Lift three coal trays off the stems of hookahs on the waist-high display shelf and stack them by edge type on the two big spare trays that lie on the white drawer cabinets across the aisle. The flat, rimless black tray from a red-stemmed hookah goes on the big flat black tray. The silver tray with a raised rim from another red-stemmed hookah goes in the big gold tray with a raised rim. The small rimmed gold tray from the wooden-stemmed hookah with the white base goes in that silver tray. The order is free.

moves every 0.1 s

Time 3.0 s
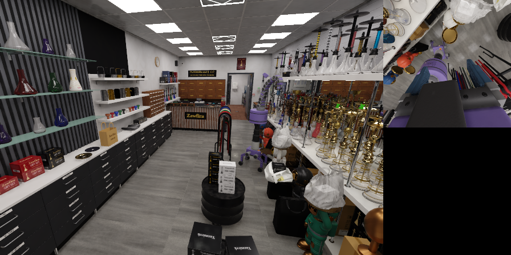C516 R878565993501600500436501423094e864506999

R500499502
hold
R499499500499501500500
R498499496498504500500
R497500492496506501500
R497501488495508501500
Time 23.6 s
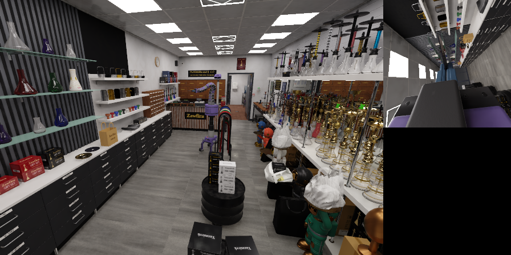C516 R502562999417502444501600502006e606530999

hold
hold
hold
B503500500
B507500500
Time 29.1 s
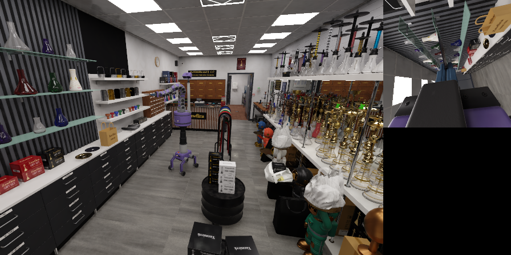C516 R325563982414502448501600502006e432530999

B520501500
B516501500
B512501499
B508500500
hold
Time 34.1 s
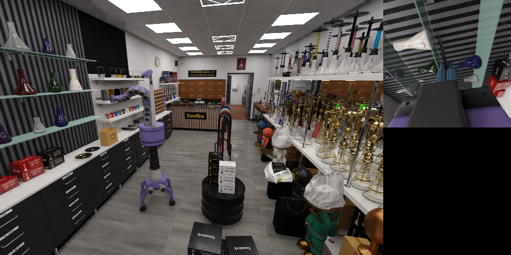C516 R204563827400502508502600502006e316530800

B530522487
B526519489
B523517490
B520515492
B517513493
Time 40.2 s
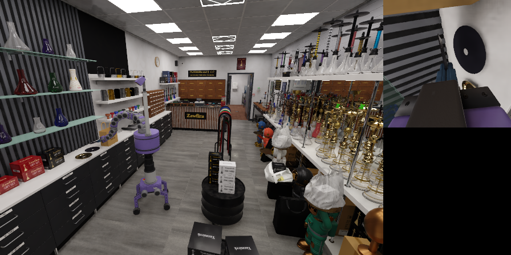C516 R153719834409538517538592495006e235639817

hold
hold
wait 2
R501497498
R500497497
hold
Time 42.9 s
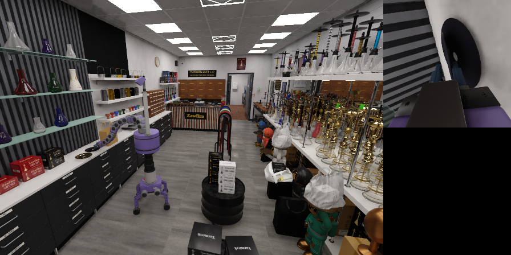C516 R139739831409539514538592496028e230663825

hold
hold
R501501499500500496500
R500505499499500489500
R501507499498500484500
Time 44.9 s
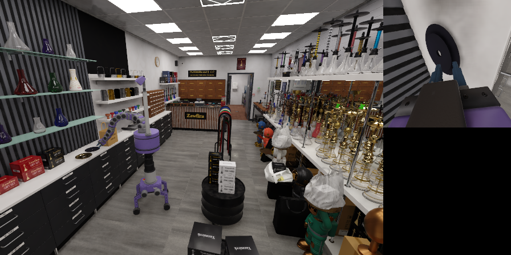C516 R155737829426566511565575492028e229640820

hold
hold
hold
Re494499497
Re494499498
Re493499498
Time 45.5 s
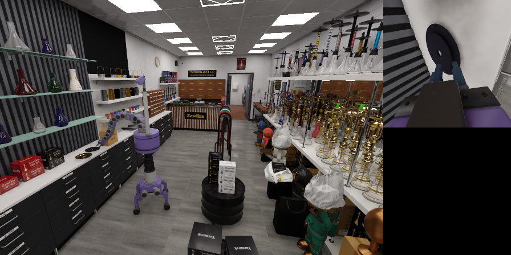C516 R155737829426566511565575492028e228639819

R501498499e493499498
hold
hold
hold
hold
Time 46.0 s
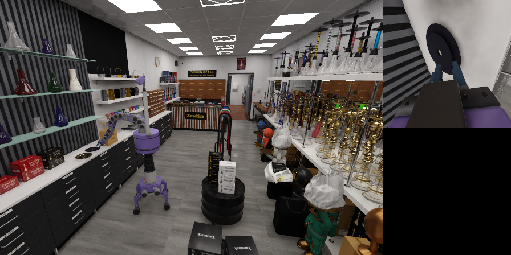C516 R155736829425566511565575492028e227639820

hold
hold
hold
Re507505495
hold
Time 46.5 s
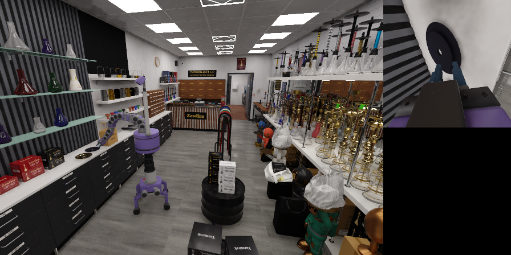C516 R154737828425566510565575492028e227639819

R506494499501501500540e511501493
R512479495502500501540
R515465487501498502540
R516458478501497504538
R514456471501496504500
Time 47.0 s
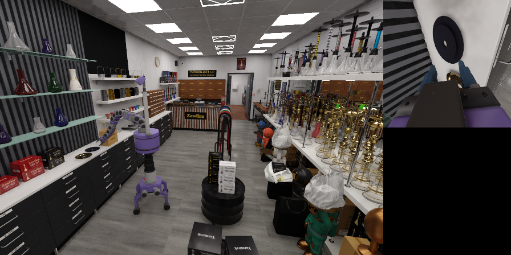C516 R161722822423563510563578495060e236629820

R513456467500495504500
R513456468500495505500
R514457466500494505500
R513457466500494505500
R511457463500493505500
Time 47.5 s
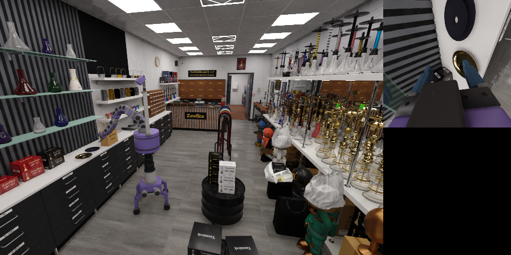C516 R169699803417556502556583501075e244611820

R509456461500493505500
R508459458500493505500
R507462456500492505500
R506464456499492504500
R506464455499492504500
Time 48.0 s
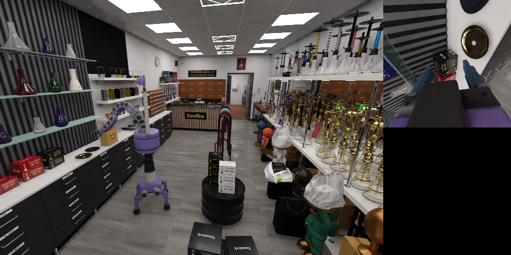C516 R173681783414550492550587507075e250597811

R507464453499491504500
R509467453499491504500e509479475
R511468455499491504500
R514471456499491504500
R515474454499491503500
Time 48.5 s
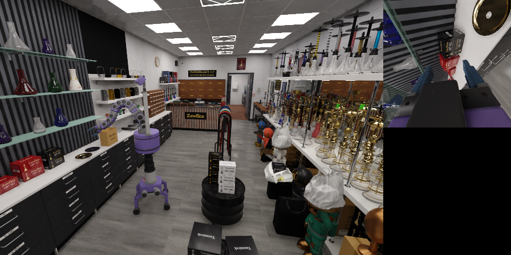C516 R179663755413543475541590514075e256585799

R515476453499491503500
R518474452499491503500
R521474454499491503500
R523475454498491503500
R524475455498491503500
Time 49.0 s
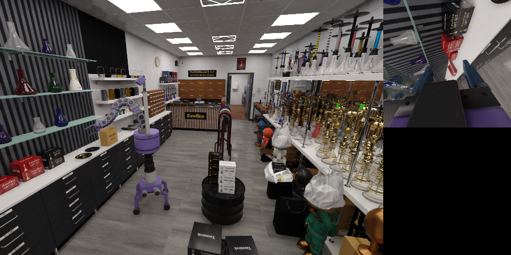C516 R190649729416538461534592518075e263577787

R526473455499490503500e515485479
R527473457499490503500
R528474458498491503500
R528474460497491502500
R530472461498491502500
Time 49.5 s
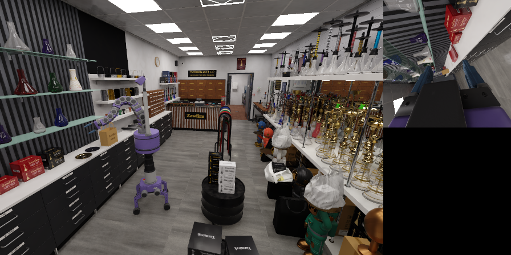C516 R206636705423534446526594521075e273569777

R532470462498491503500
R534471464497491503500e519487486
R535473467497491503500
R538472468498490503500
R540472469498490502500
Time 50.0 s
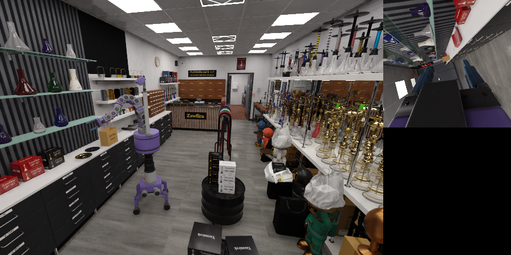C516 R223622687430528434518596521075e285561769

R540473469497491502500
R540474470497491502500
R542473472498490502500
R543471476498490502500
R543469480497491502500
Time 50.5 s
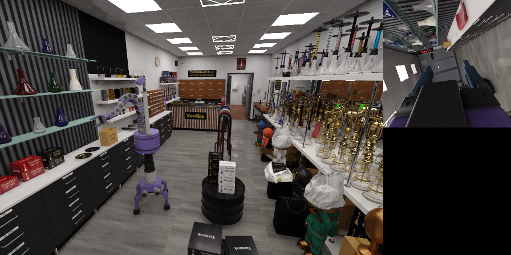C516 R248606670443522421511597520075e297554766

R544468482497491502500
R544468485497491501500
R545468487497491501500
R547467489497491502500e524487505
R547468492497491502500
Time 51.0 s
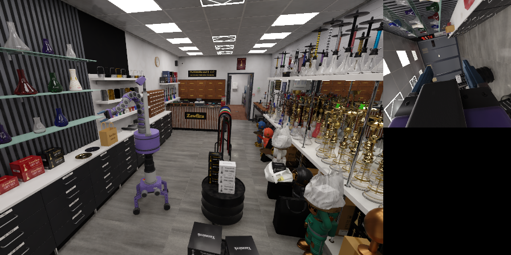C516 R273590662456517412505598516075e310546768

R547466493497491501500
R543466496497492501500
R535472499497493501500
R525481501498495501500
R511490502499497500500
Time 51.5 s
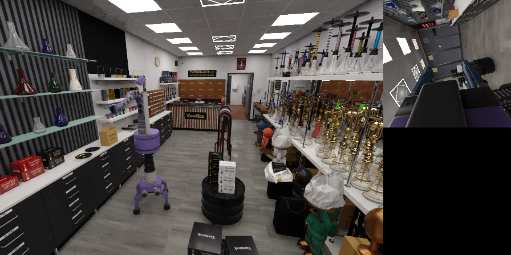C516 R292577660467513407502599513075e321540774

R503495502
hold
hold
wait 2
R501499503
R501499504
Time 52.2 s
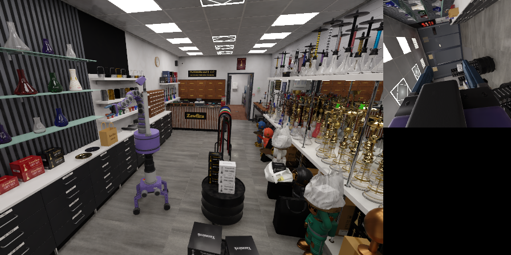C516 R292576660467513406503599513075e320540774

hold
R501498502
hold
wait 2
B498498501
B495496502
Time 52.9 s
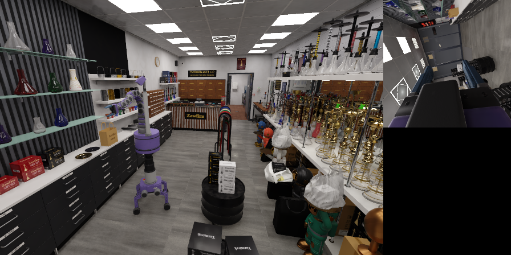C516 R292577661467513406503599513075e320540775

B492494502
B489491503
B487489504
B484487505
B481485505
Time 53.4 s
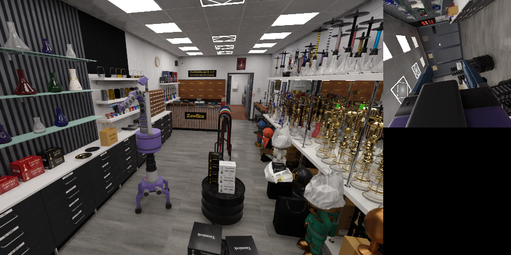C516 R299577667469513406503599513075e326540782

B479484506
B477482507
B474479508
B471477509
B469475509
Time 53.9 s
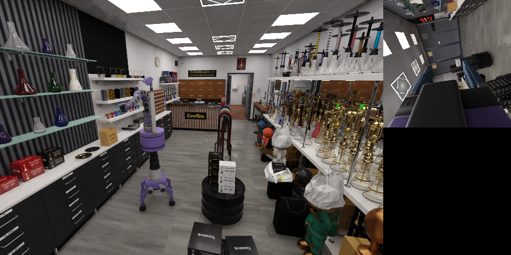C516 R314577678471513405502599513075e337540794

R501498503 B467473510
B465472511
B462470512
B461468512
B459466512
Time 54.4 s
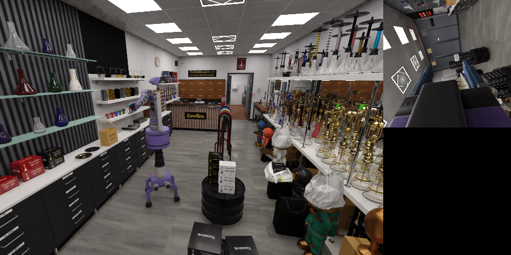C516 R336577697475513404502599513075e354540814

B457465513
B454464514
B453462514
B451460515
B450459515
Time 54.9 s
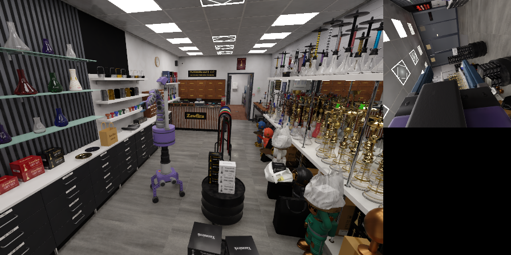C516 R362577722481513403501599513075e374540840

B449458516
B448457516
B446457516
B445456517
B445455517
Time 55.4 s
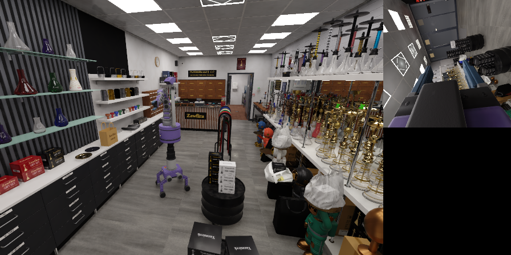C516 R391576753487513402500599513075e395540871

B444454517
B442453517
B442453518
B443453518
B442452518
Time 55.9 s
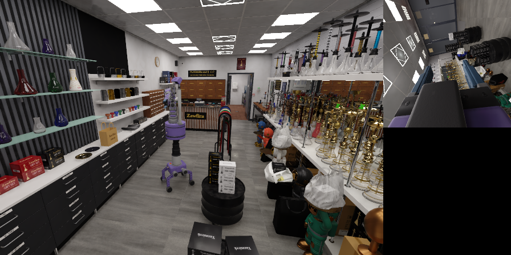C516 R419576788493513401499599513075e415540906

B441452518
B442453517
B442453517
B442453518
B442453518
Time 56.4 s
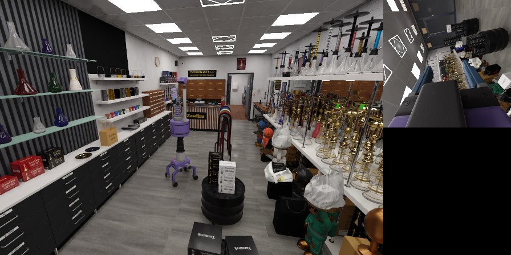C516 R446577825500513401498599513075e434540943

B442453518
B443453517
B444454517
B445455517
B446456517
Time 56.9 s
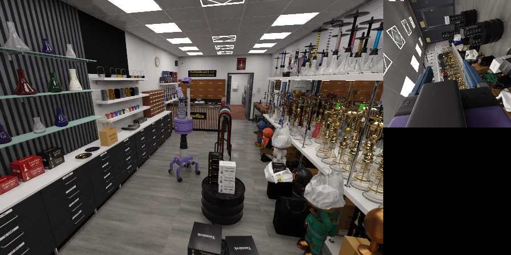C516 R469576864507513401497599513075e450540980

B447456516
B447457516
B449459515
B450460515
B452461515
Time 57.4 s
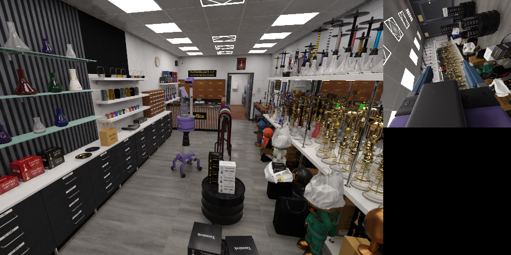C516 R488577900513513402497599513075e462540999

B454463514
B455464514
B457465513
B459466512
B461468512
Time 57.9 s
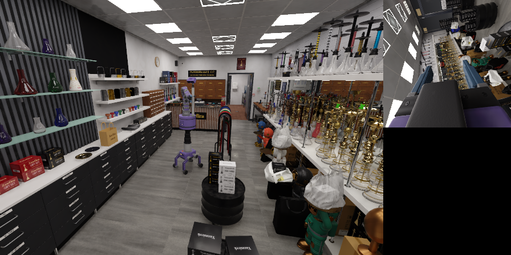C516 R503576932518513402496599512075e471540999

B463470512
B465472511
B468474509
B470476509
B472478509
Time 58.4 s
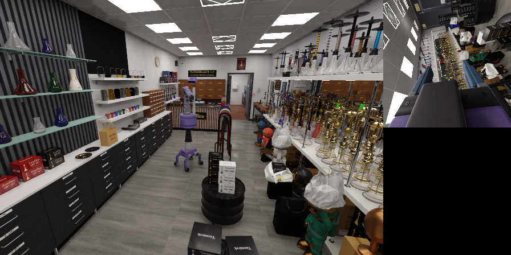C516 R513577957522513403496599512075e477540999

B475480508
B477481507
B479483506
B482486505
B485488504
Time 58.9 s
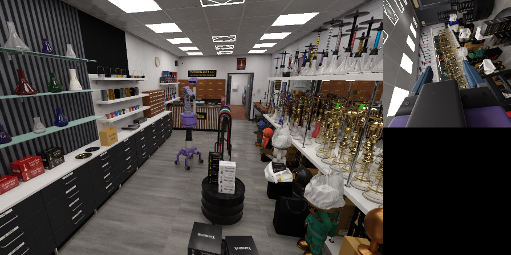C516 R519576973524513404495599512075e480540999

B488490504
B490493503
B493495502
B496496501
B498498501
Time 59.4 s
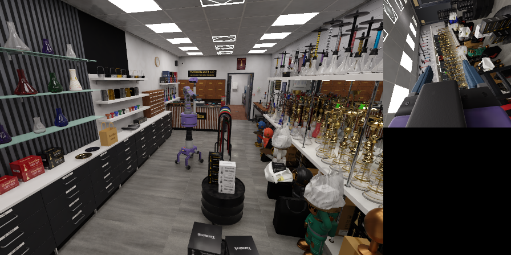C516 R521576980525513404495599512075e481540999

B497500500
B493500500
B487500501
B482500501
B477500501
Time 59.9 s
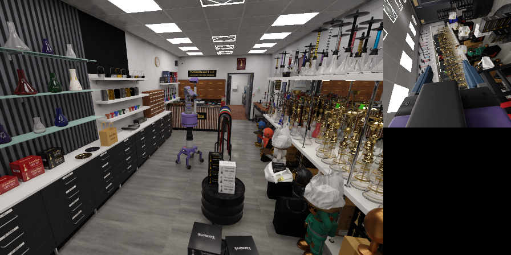C516 R525577983525513404495599512075e484540999

B472500501
B467500501
B462500502
B458500502
B454500502
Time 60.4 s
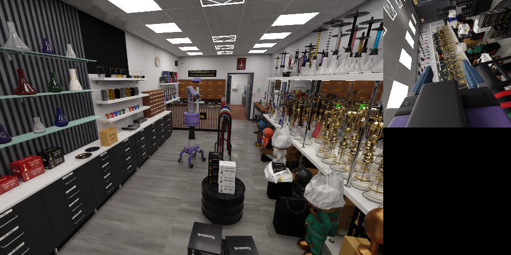C516 R539576997526513404495599512075e498540999

B449500502
B446500503
B442500503
B439500503
B436500503
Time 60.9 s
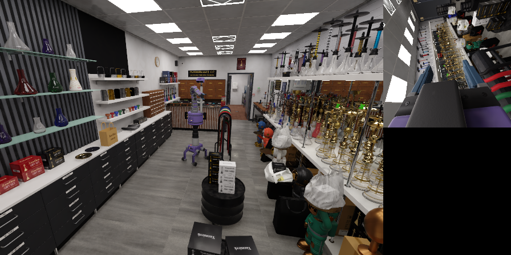C516 R559577999527513405495599512075e519540999

B434500503
B432500503
B431500503
B428500503
B427500503
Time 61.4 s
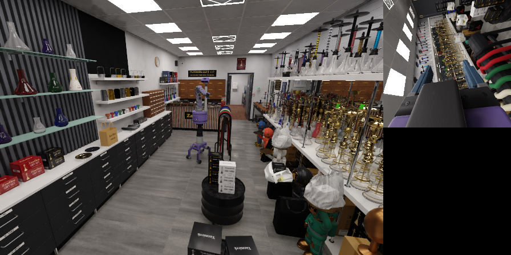C516 R590577999528513405495599512075e546540999

B427500504
B427499504
B427499503
B426500503
B429500503
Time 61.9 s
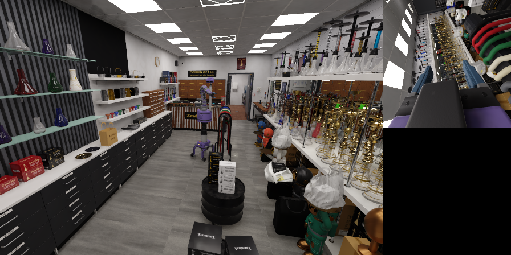C516 R619576999529513405495599512075e574540999

B430500503
B431500503
B434500503
B435500503
B438500503
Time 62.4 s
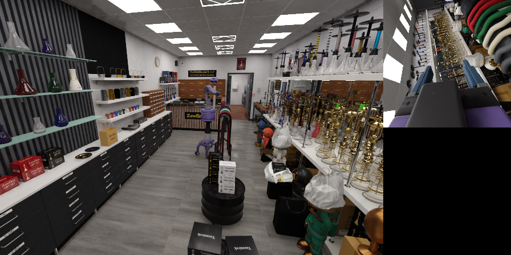C516 R646576999530513406494599512075e600540999

B441500503
B444500503
B448500503
B451500502
B455500502
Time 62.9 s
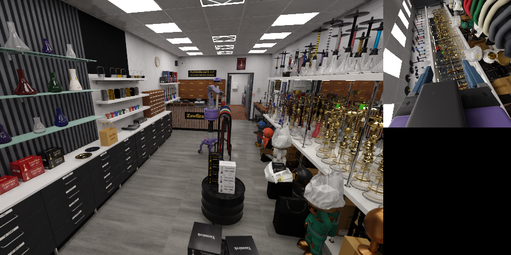C516 R667576999531513406494599512075e620540999

B460500502
B465500502
B470500501
B475500501
B479500501
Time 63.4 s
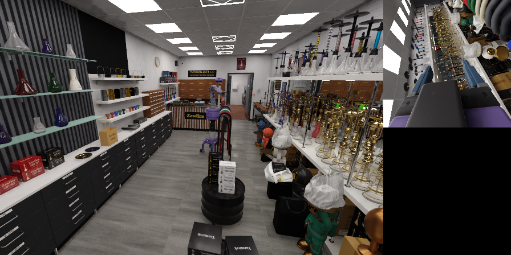C516 R680576999532513406494599512075e632540999

B484500501
B490500500
B496500500
hold
hold
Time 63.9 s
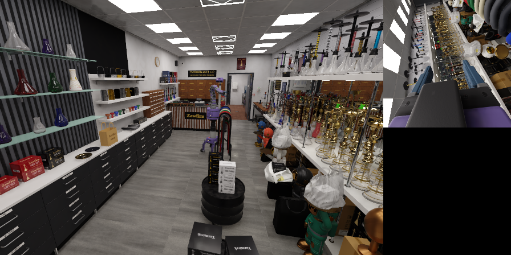C516 R684577999532513406494599512075e635540999

hold
hold
B499502500
B496507501
B492514502
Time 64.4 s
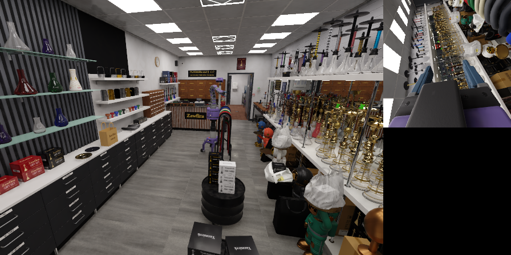C516 R684576999532513406495599511075e637540999

B489520503
B486526503
B482532504
B479538505
B476542505
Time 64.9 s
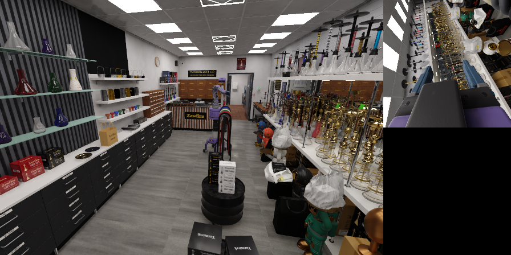C516 R704576999534513407494599511075e656540999

B473546506
B471550507
B470553507
B468557507
B466560508
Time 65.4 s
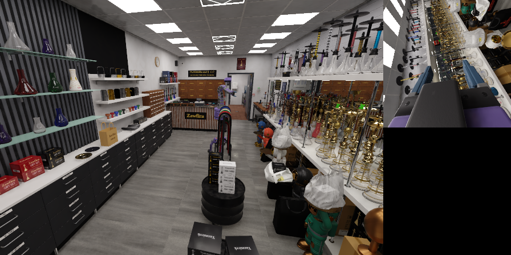C516 R739576999536513408494599511075e688540999

B465560508
B465561508
B465562508
B465562508
B465561508
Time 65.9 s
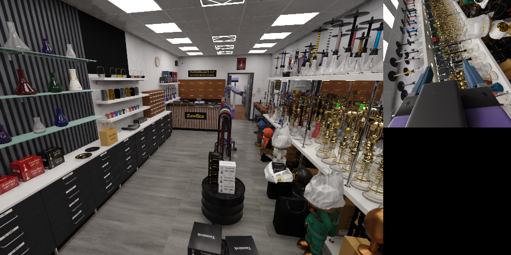C516 R783576999539513409494599511075e728540999

B467558508
B468556507
B469553507
B471550507
B475545506
